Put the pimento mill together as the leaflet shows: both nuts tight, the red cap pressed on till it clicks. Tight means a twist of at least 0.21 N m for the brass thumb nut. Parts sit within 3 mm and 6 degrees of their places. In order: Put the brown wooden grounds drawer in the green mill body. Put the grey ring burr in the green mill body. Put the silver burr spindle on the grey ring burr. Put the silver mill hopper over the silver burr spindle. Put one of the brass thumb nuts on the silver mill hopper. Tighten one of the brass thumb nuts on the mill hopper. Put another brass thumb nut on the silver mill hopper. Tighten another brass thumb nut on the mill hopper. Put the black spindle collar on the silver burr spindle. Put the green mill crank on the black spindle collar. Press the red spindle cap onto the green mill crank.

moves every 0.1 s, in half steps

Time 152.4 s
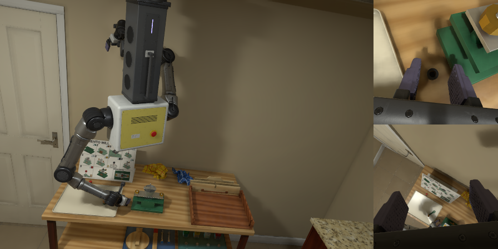C524 R390579686464582546575496566094e476579685 L443813595537561570589500454044e359738557

L509542518
L502536509
L502528502e516506513
L500516500
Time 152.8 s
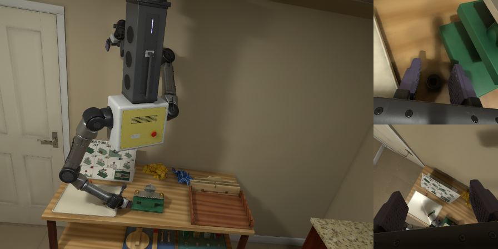C524 R390579686464582546575496566094e476579685 L444820598537561570589500454044e364740560

hold
hold
L498500498500500500460
L500500500500500500460
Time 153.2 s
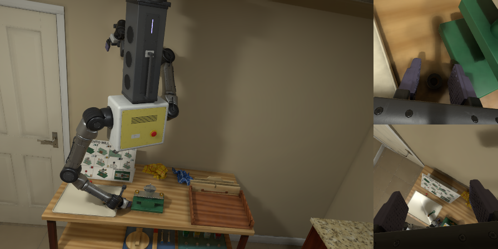C524 R390579686464582546575496566094e476579685 L444821598537561570589500454043e365740560

L500500500500500500460
L500500500500500500461
hold
hold
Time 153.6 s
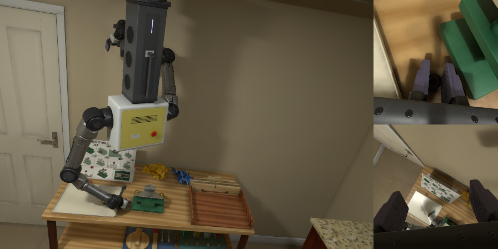C524 R390579686464582546575496566094e476579685 L444821598537561570589500454020e365740560

L500496500
L500478500
L500458500
L500454500
